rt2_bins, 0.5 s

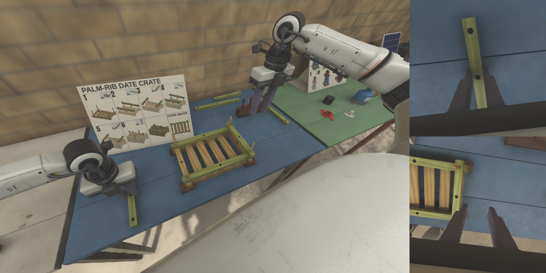R 419 -430 999, 0 0 -100, -10 -99 0, 42. L 419 117 816, 0 0 -100, -7 -100 0, 21. Base. Camera 139 -38 1332, 59 -32 -75, -48 -88 0

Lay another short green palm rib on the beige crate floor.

0 128 128 128 128 128 128 171 128 128 158 130 127 127 255 128 128 128
